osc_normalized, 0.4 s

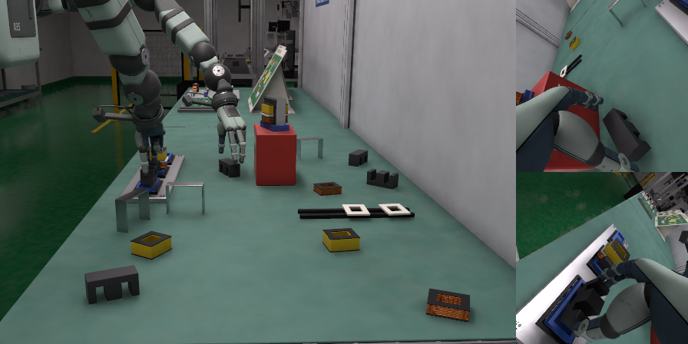R 399 -98 64, 0 1 -100, 1 100 1, 60, tips 12 4 105, 20 76 106, 5 76 105, -9 36 46. L 572 58 51, 0 0 -100, -42 91 0, 81, tips 13 10 103, 20 -89 104, 5 -90 105, -9 -34 56. Base. Camera 576 -1198 342, 5 96 -26, 100 -5 1

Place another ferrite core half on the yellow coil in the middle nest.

[-0.023, -0.016, -0.004, -0.017, -0.053, -0.013, -0.11, 0.000, 0.000, 0.000, 0.000, 0.000, 0.000, 0.000, 0.000, 0.000, 0.000, 0.000, 0.000, 0.000, 0.000, 0.000, 0.000, 0.000, 0.000, -1.00, 0.000, 0.000, 0.000, 0.000, 0.000, 0.000, 0.000, 0.000, 0.000, 0.000, 0.000, 0.000, 0.000, 0.000, 0.000]
